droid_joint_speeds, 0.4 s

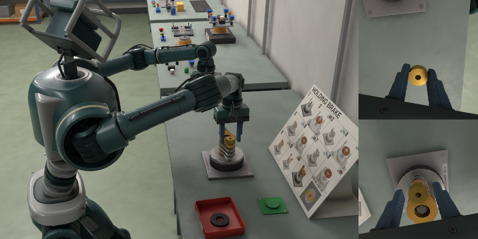R joints 112 10 -121 74 -61 72 151, 526 -42 139, 0 0 -100, -99 13 0, 47. L joints 85 36 -73 84 84 -103 106, 526 196 170, 1 0 -100, -86 52 0, 28. Torso joints 400. Base. Camera -27 -1226 883, 27 85 -46, 95 -31 -1

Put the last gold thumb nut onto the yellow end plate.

[0.12, 0.06, 0.08, 0.01, 0.05, 0.15, -0.14, 0.57, 0.00, 0.00, 0.00, 0.00, 0.00, 0.00, 0.00, 1.00, 0.000, 0.000, 0.000, 0.000]
